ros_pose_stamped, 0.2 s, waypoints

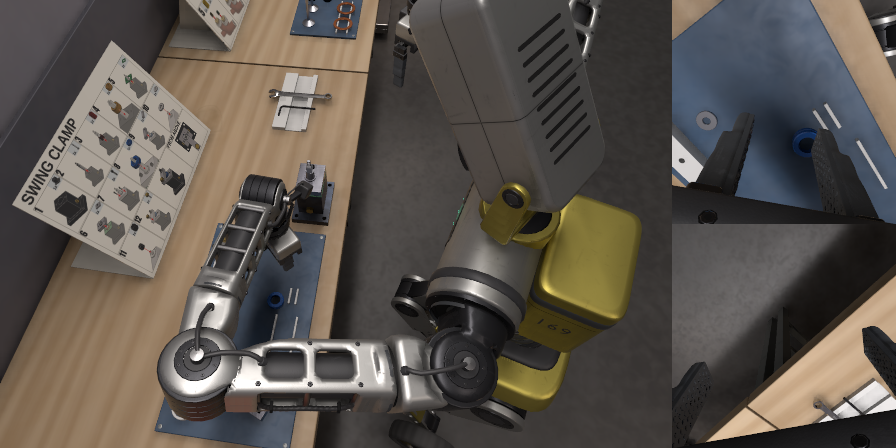R 309 -360 234, 0 0 -100, 25 97 0, 110. L 397 94 97, 1 -1 -100, -88 47 -1, 44. Base. Camera 108 393 898, 24 -44 -87, -90 -44 -2
right_pose: {position: {x: 0.3087, y: -0.3603, z: 0.2341}, orientation: {x: -0.127, y: -0.992, z: -0.002, w: 0.001}}
right_gripper: {position: 0.1100}
left_pose: {position: {x: 0.3966, y: 0.0936, z: 0.0972}, orientation: {x: -0.513, y: 0.858, z: -0.004, w: 0.001}}
left_gripper: {position: 0.0439}
base: {forward: 0.0000, left: 0.0000, turn_left: 0.000}

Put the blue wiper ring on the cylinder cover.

right_pose: {position: {x: 0.3086, y: -0.3604, z: 0.2340}, orientation: {x: -0.127, y: -0.992, z: -0.001, w: 0.001}}
left_pose: {position: {x: 0.3889, y: 0.1403, z: 0.0722}, orientation: {x: -0.498, y: 0.867, z: 0.001, w: 0.001}}
left_gripper: {position: 0.0469}
base: {forward: -0.0001, left: 0.0000, turn_left: 0.000}
